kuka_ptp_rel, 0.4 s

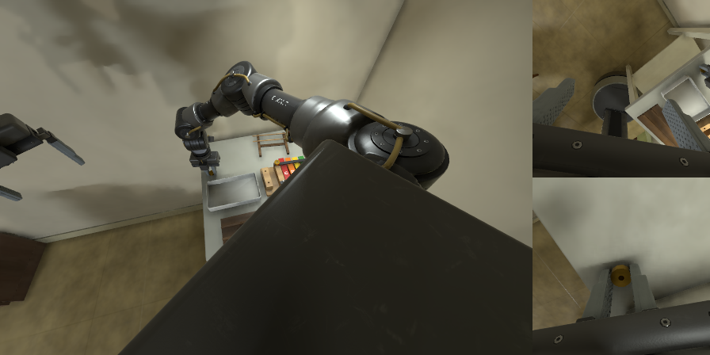R joints 81 18 -119 65 -58 5 7, 591 -234 16, 0 0 -100, -73 -69 1, 23. L joints 116 6 -109 72 -84 30 153, 590 102 373, 0 0 -100, 0 -100 0, 110. Torso joints 791. Base. Head -49 57. Camera 96 -52 693, 36 -41 -84, -75 -66 0

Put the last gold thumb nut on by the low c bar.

R: PTP_REL {A1 0.61, A2 0.27, A3 0.25, A4 0.72, A5 -0.54, A6 0.03, A7 0.26}
R: GRIP(17.5)
L: PTP_REL {A1 -0.01, A2 -0.02, A3 -0.02, A4 -0.06, A5 0.00, A6 0.01, A7 -0.03}
